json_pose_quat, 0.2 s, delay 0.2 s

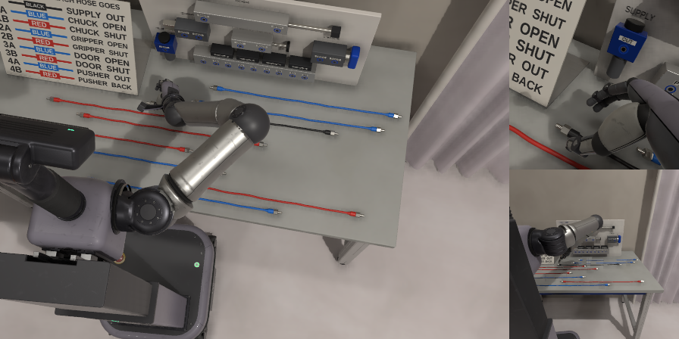R 469 -55 842, 5 54 -84, 100 -10 0, 48, tips 13 8 105, 20 68 106, 5 69 106, -9 34 55. Base. Camera -178 -425 2281, 30 4 -95, 9 -100 -2
{"arm": {"position": [0.469, -0.055, 0.842], "rotation": [0.193, -0.710, -0.644, -0.209], "gripper": 0.048, "thumb": [0.013, 0.008, 0.105], "index": [0.020, 0.068, 0.106], "middle": [0.005, 0.069, 0.106], "ring": [-0.009, 0.034, 0.055]}, "base": [0.000, 0.000, 0.000]}

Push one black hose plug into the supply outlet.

{"arm": {"position": [0.469, -0.052, 0.838], "rotation": [0.192, -0.710, -0.644, -0.210], "gripper": 0.035, "thumb": [0.013, 0.016, 0.104], "index": [0.020, 0.061, 0.105], "middle": [0.005, 0.061, 0.104], "ring": [-0.009, 0.034, 0.056]}}
